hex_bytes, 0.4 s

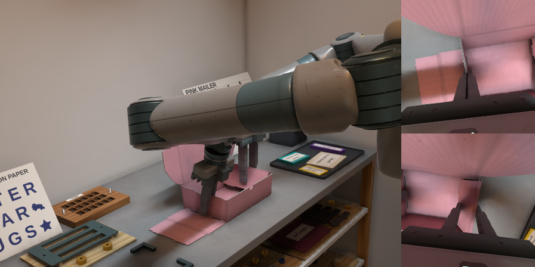R 126 596 1430, -2 100 -3, 64 4 77, 40. L -13 625 1267, -20 96 17, 65 0 76, 2. Base. Camera 646, -1 30 95, 100 4 0

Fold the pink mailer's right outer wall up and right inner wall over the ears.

8058748E37328107FEDB5800800800800800800FFF800800800
